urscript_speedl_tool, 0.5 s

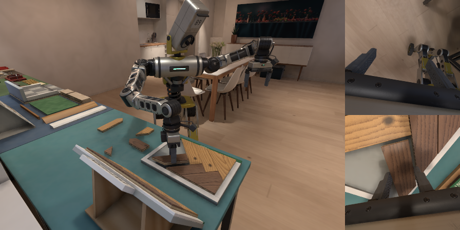R -4 481 594, 2 99 -11, 14 -11 -98, 49. L 457 280 952, 0 100 0, -99 0 -14, 110. Base. Camera 531, 0 44 90, 100 1 0

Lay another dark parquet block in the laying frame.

speedl(in_tool([0.013, 0.014, 0.021, 0.00, 0.00, 0.00]), a=5) # right
rq_move(153) # right
speedl(in_tool([0.000, 0.000, 0.000, 0.00, 0.00, 0.00]), a=5) # left
rq_move(0) # left
set_base([0.000, 0.000, 0.000])
